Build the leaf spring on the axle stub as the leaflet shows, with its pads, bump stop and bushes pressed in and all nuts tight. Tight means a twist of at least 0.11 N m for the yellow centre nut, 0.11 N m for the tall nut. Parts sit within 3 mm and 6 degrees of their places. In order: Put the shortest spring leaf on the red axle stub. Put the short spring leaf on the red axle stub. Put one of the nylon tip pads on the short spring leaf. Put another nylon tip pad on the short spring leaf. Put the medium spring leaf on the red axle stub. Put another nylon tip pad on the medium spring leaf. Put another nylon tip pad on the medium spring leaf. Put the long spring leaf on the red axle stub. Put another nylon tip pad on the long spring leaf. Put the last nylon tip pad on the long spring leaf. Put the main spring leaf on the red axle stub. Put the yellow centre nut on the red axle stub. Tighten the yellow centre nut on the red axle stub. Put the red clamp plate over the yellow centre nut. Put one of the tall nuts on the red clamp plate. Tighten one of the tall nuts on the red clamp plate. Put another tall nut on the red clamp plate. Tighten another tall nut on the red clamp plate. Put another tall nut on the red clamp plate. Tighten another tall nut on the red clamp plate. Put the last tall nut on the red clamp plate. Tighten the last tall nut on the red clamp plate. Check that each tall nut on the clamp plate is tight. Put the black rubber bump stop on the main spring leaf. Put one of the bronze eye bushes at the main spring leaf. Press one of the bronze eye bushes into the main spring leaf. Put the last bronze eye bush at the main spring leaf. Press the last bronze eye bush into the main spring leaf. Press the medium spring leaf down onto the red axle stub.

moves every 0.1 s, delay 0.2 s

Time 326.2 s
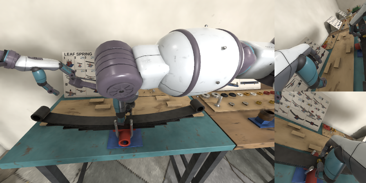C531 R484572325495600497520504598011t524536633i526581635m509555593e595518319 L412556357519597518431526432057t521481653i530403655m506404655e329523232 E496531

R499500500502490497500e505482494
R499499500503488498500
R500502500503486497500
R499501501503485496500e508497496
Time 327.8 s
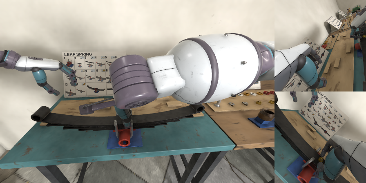C531 R484576326507600507472495596011t524536633i526581635m509555593e602515315 L412556357519597518431526432057t521481653i530403655m506404655e329523232 E496531

Rt500502500i500498500
Rt500505500i501495500
hold
Rt500499500i501495500
Ri500495500
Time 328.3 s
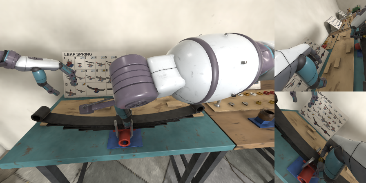C531 R484575326507600507472495596008t524538633i526578635m509555593e602515316 L412556357519597518431526432057t521481653i530403655m506404655e329523232 E496531

Ri500495500
R500501500500501500500t500501499i500499499
R500501499500507500500t500504498i500499498m500500498
R500501499500514500500t501506498i501498498m500499496
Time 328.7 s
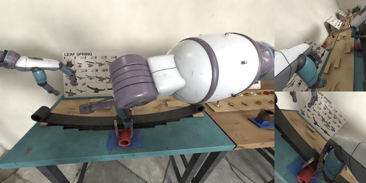C531 R484575326507600507473495596007t524536633i527573636m509555593e602515315 L412556357519597518431526432057t521481653i530403655m506404655e329523232 E496531

R500500499500517500500i501496498
R499500499500518499500t501505499m500500496e476493509
R500500500500518499500t500505498i500496498m500500496e475482505
R500499500500518499500m500500496e475473502
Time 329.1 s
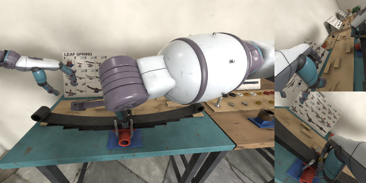C531 R484576325507600506492495600004t524539632i527573634m509554589e597514318 L412556357519597518431526432057t521481653i530403655m506404655e329523232 E496531

R500499500500518499500t501507498i501495498m500500496e476469500
R500499500500517500500t502506498i501496499m500500496e477471498
R500500500500511500500t502507498i501495499m500500496
Rm500500496
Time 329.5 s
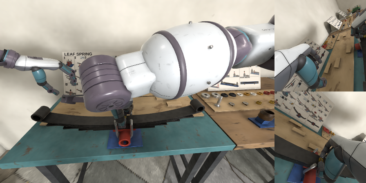C531 R484575325509600504517495598003t523539633i527572634m509554585e587505319 L412556357519597518431526432057t521481653i530403655m506404655e329523233 E496531

Rt502508498i501494498
Rm500501497
Rt501506498i500496498m500501499
Rt500502499i500498499m500500501
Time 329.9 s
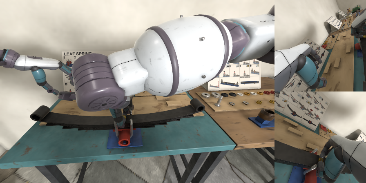C531 R484575325509600503524495597003t523539633i528571635m509555580e583500319 L412556357519597518431526432057t521481653i530403655m506404655e329522232 E496531

Rt500499500i500500499
Ri500501500
Rt500499500i500501500
Ri500501500
Rt501497500i500503500
Rt501494500i499508500m500500503
Rm500500506
Rt501499500m500500507
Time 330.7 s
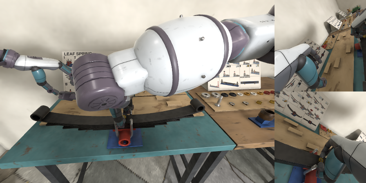C531 R484575325509600503524495597007t523537633i527574635m509555581e583500319 L412556357519597518431526432057t521481653i530403655m506404655e329522232 E496531

R500500500t501503500m500498509
R500497500500497500500m500499510
R500495500500493501500m500501508
R501493501499491501500t500501500e516497494
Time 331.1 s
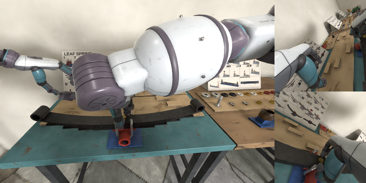C531 R484575325509600503524495597013t524533633i526581635m509554588e583500319 L412556357519597518431526432057t521481653i530403655m506404655e329522232 E496531

R502493500499489502500m500501499
R500492500499489502500m500500497
R499492500499489502500
R499492501499489502500
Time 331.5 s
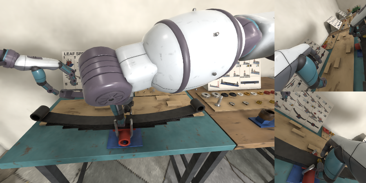C531 R484572325508600503512496599012t524535633i526581635m509555596e589500316 L412555357519596518431526432057t521481653i530403655m506404655e329522232 E496531

R500493501499490502500
R501494500499492502500
R500495500499493502500e513500494
R500497500499495501500
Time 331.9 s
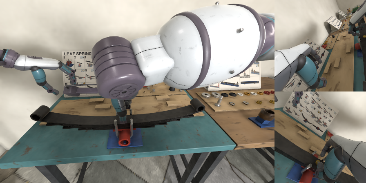C531 R484569325505600503496497600011t524536633i526581635m509554593e596501314 L412555357519596518431526432057t521481653i530403655m506404655e329522232 E496531

hold
hold
hold
R500500498t500496500i499504500
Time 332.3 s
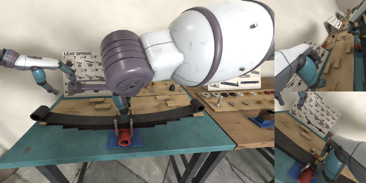C531 R484567325503600502489498599011t524536633i526581635m509554593e599501312 L412555357519596518431526432057t521481653i530403655m506404655e329522232 E496531

R501499495500499501500t500492500i499507500
R501500494t500490500i499510500
R502500494499499501500t499489504i498511504
R503501492499499500500t496489511i498508508
R503500490499498500500t496489514i497510514
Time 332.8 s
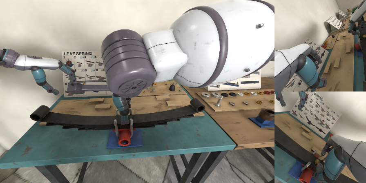C531 R484567324502600502488498599022t524529633i525588635m509554593e600501312 L412555357519596518431526432057t521481653i530403655m506404655e329522232 E496531

R503500490499498501500t498491514i498509515
R504499491t502490510
R503500492500499501500t503490505i500507504
R502500493500498501500t502490502i500512501
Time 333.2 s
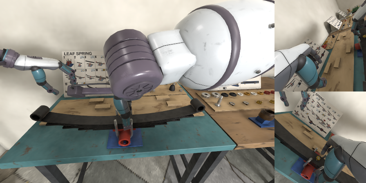C531 R485567320502600501486499599043t520515648i522602650m509554593e602502311 L412555357519596518431526432057t521481653i530403655m506404655e329522232 E496531

R501500494t502489500i500514500
R501499494499499500500t502487500i500513500
R501500494499499500500t498488499i500510499
R501500495t497490499i500508499
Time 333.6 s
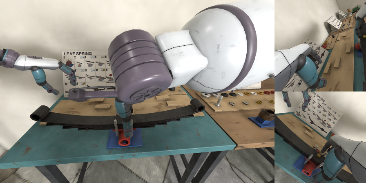C531 R486567317500600501484499599062t523502654i521615655m509554593e604502311 L412555357519596518431526432057t521481653i530403655m506404655e329522232 E496531

R501500496i500505499
R500500496500499500500e501497499
R500500498
hold
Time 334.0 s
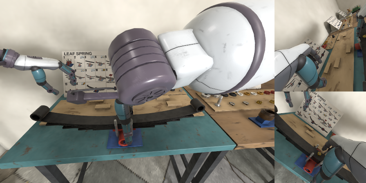C531 R486567314500600500483500599082t522488652i521627653m509554593e604502310 L412555357519597518431526432057t521481653i530403655m506404655e329522232 E496531

hold
hold
hold
hold
hold
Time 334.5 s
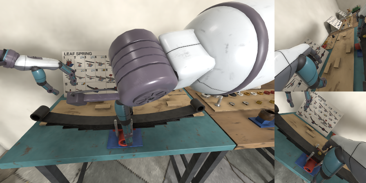C531 R486567314500600500482500598082t521488652i521628653m509554593e605502310 L412556357519597518431526432057t521481653i530403655m506404655e329522232 E496531

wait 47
R504499501498493499500
R507498502496486498500
R509498504496483498500
R509498505496483498500e524509488
R508498506496483498500
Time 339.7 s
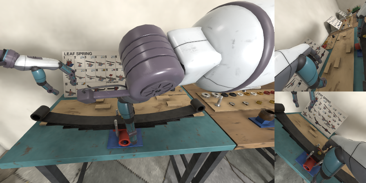C531 R488567314503600497470504595082t521488652i521628653m509554593e609504308 L412556357519596518431526432057t521481653i530403655m506404655e329523232 E496531

R507498506495482498500
R507498507495482498500
R508498508496483498500
R506499508496483498500e509506495
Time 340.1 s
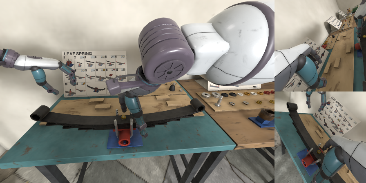C531 R492566316508599492446511584082t521488652i521628653m509554593e618508304 L412555357519596518431526432057t521481653i530403655m506404655e329522232 E496531

R505498508495483498500
R505498507495483497500
R505499507496484497500
R503501506498490499500
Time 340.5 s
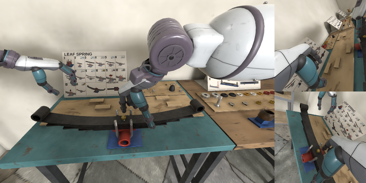C531 R495566320514598489428518567082t521488652i521628653m509554593e622512302 L412556357519596518431526432057t521481653i530403655m506404655e329523233 E496531

R501504503
R501505500
R500503499
hold
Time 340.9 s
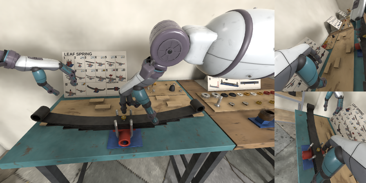C531 R496566322517598488420521557082t521488652i521628653m509554593e622515302 L412556357519597518431526432057t521481653i530403655m506404655e329523232 E496531

hold
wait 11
R500502497
R501503495
R503502494
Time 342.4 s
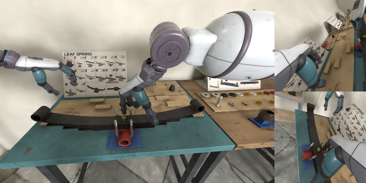C531 R496567321517598488421520557082t521488652i521628653m509554593e622515302 L412556357519597518431526432057t521481653i530403655m506404655e329523232 E496531

R504500495
R505499496
R505499496
R504500497
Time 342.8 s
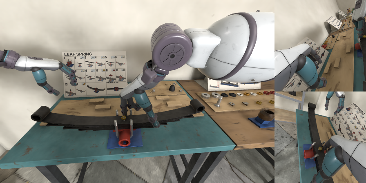C531 R497568319516598488421520557082t521488652i521628653m509554593e624515302 L412556357519596518431526432057t521481653i530403655m506404655e329523232 E496531

R503500497
R503500496i501498501
R504499495e503497496
R504500495i502497501
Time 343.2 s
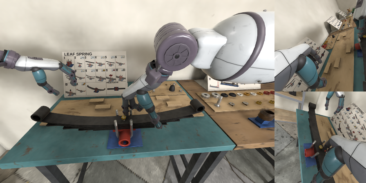C531 R499567318516598488421520558083t521488652i521629653m509554593e625516300 L412556357519597518431526432057t521481653i530403655m506404655e329523232 E496531

R503500495
R501500495
R500500495
R500501495i501501500
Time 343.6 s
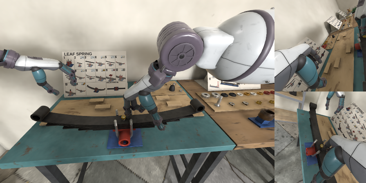C531 R500567316516598488421520558082t521488652i522626654m509554593e627515299 L412556357519596518431526432057t521481653i530403655m506404655e329523232 E496531

R499500495
R499500494
R498501494i502502499
R497501494
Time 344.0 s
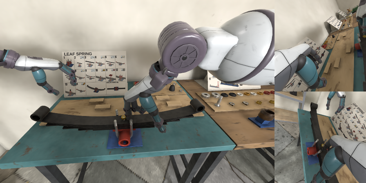C531 R500567314517598488421520558082t521488652i521626654m509554593e627515298 L412556357519597518431526432057t521481653i530403655m506404655e329523232 E496531

R496501495i500502500
R496500496
R496500497i499501500
R495500498
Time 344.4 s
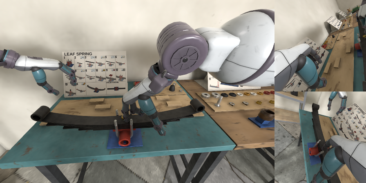C531 R499568312517598488421520557082t521488652i522627653m509554593e626514299 L412556357519597518431526432057t521481653i530403655m506404655e329523232 E496531

R495500498i499501499
R495500498
R495500499
R495500500
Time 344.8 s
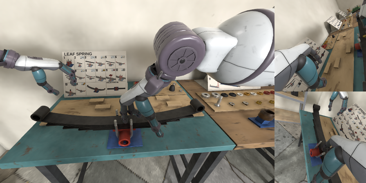C531 R498568311517598488421521557082t521488652i521626654m509554593e625514300 L412556357519597518431526432057t521481653i530403655m506404655e329523232 E496531

R495500501i500502499
R495500501i501501500e495495502
R495500502i500499500
R495500502i500497501
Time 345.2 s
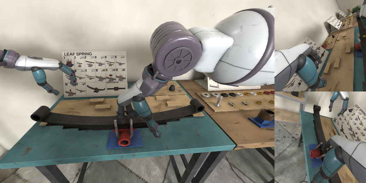C531 R495568310517598488421521557081t521488652i521625653m509554593e622513302 L412556357519597518431526432057t521481653i530403655m506404655e329523232 E496531

R496500502i500500501
R497500503i500503500
R497500504
R497500504
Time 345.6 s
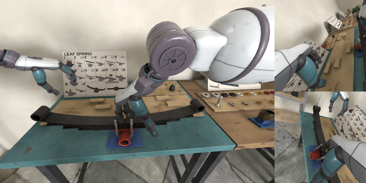C531 R494567311517598488421521557081t521488652i522624654m509554593e621512303 L412556357519597518431526432057t521481653i530403655m506404655e329523232 E496531

R497500505
R498500506i499501499
R498500506i499502499
R499500506
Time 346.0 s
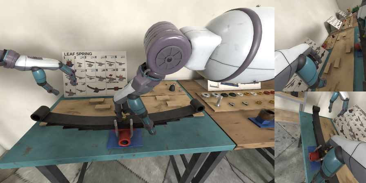C531 R492567313517598488420521557082t521488652i522627654m509554593e620512304 L412556357519597518431526432057t521481653i530403655m506404655e329523232 E496531

R501501506
R502501505i498504498
R503501505
R503500505i498504498
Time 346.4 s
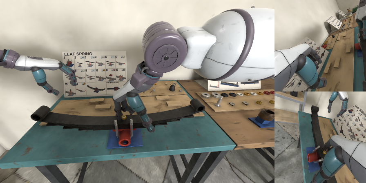C531 R492567315517598488420520557081t521488652i522626654m509554593e619513304 L412556357519596518431526432057t521481653i530403655m506404655e329523232 E496531

R504499504
R505499504
R506500504i497503499
R506501503
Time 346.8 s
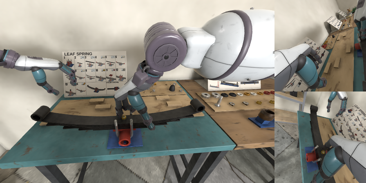C531 R492567317516598488420520557082t521488652i522627654m509554593e620514304 L412556357519596518431526432057t521481653i530403655m506404655e329523232 E496531

R505501502
R505500501
R505500501i501499501
Ri501498501
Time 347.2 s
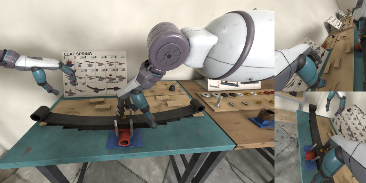C531 R494567318516598488420520557084t521488652i519631652m509554593e621514303 L412556357519597518431526432057t521481653i530403655m506404655e329523232 E496531

Ri502497501
hold
Ri502498501
hold
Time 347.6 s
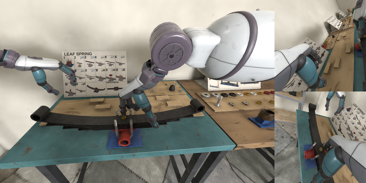C531 R496567319516598488421520557083t521488652i520629653m509554593e623515302 L412556357519597518431526432057t521481653i530403655m506404655e329523232 E496531

hold
R501500500i501497501
R503500500
R504500499i501497501
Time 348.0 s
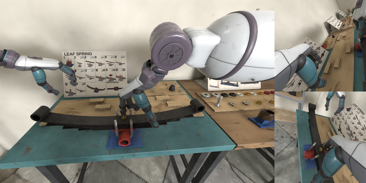C531 R496567319516598488421520558083t521488652i521629653m509554593e623515302 L412556357519597518431526432057t521481653i530403655m506404655e329523232 E496531

R503500498
hold
R501500499
Ri501496502
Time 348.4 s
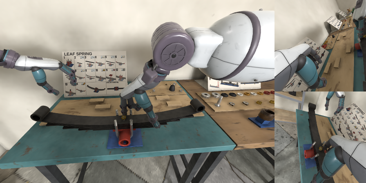C531 R497567319516598488421520558083t521488652i521629653m509554593e624515301 L412556357519597518431526432057t521481653i530403655m506404655e329523232 E496531

hold
Ri502495502
hold
R499501497
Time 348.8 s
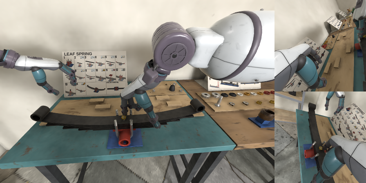C531 R497567319516598488421520558083t521488652i521628653m509554593e624515301 L412556357519597518431526432057t521481653i530403655m506404655e329523232 E496531

R499500495
R500500496
R501500497e501496498
R502500497
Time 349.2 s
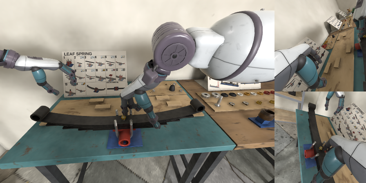C531 R497567318516598488421520558082t521488652i520628653m509554593e624515301 L412556357519597518431526432057t521481653i530403655m506404655e329522232 E496531

hold
R501500497i504497501
R501500497
hold
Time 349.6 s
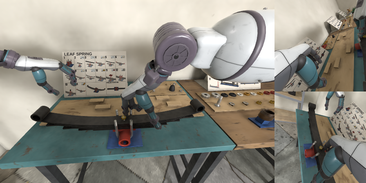C531 R498567318516598488421520558082t521488652i520628653m509554593e625514300 L412556357519597518431526432057t521481653i530403655m506404655e329523232 E496531

hold
Ri503505499
Ri503507498
Ri503508498
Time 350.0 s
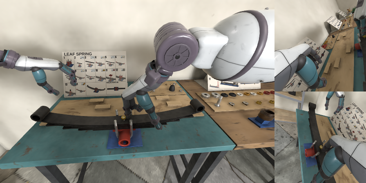C531 R498567317516598488421520558079t521488652i522621655m509554593e625514300 L412556357519597518431526432057t521481653i530403655m506404655e328523232 E496531

Ri503509498
Ri503510497
Ri503510497
Ri503511497
Ri503511497
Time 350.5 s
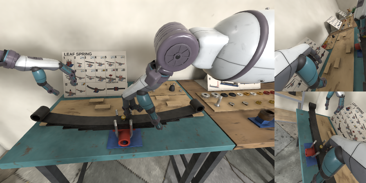C531 R498567317517598488421520558080t521488652i522623655m509554593e625514300 L412556357519597518431526432057t521481653i530403655m506404655e328523232 E496531

Ri503510497
Ri503508497
Ri503508497
hold
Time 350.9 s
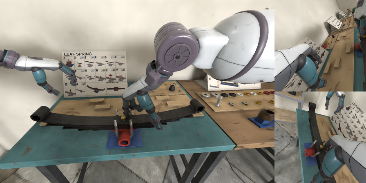C531 R499567317517598488421521558082t521488652i521628653m509554593e625514300 L412556357519597518431526432057t521481653i530403655m506404655e328523232 E496531

hold
Ri503502499
Ri504500500
Ri504497501
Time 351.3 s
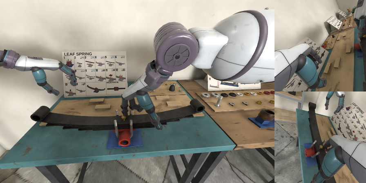C531 R498567317517598488421521558085t521488652i521634651m509554593e625514300 L412556357519597518431526432057t521481653i530403655m506404655e328523232 E496531

Ri503493503
Ri503490504
Ri503487505
Ri503487504
Ri504487504
